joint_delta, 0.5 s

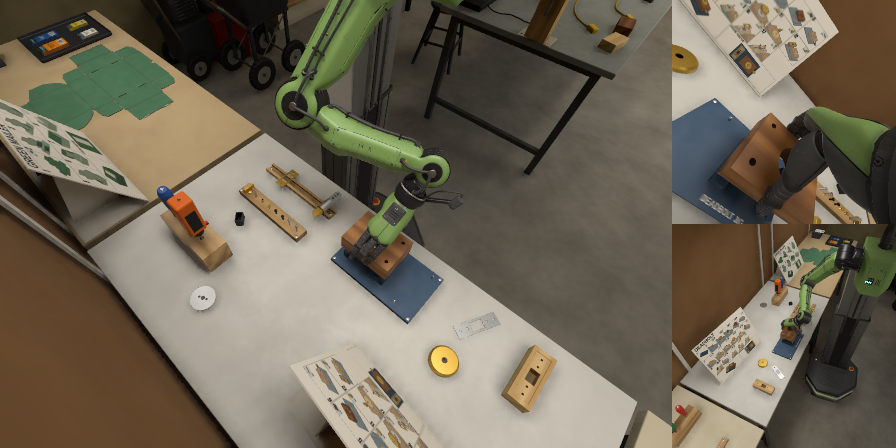R joints -26 35 114 -105 101, 214 -411 115, -21 4 -98, -9 -100 -3, 96, tips 19 -13 123, 22 100 125, 3 99 125, -13 115 119. Torso joints 937. Base. Camera 355 -794 806, -31 45 -84, 82 58 1

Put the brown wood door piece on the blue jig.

R507493499489500487t499528505i500488502m500485500 B500500500
